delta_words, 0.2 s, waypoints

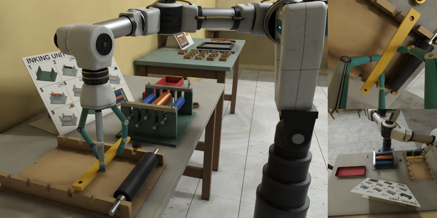R -156 382 629, 0 100 0, 95 0 -32, 56, tips 0 -10 197, 41 22 200, -41 22 200. Camera 457, 0 37 93, 100 0 0

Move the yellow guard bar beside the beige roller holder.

R right 1 down 7 tipaway 0 close 15t500509497i497492499m503492499
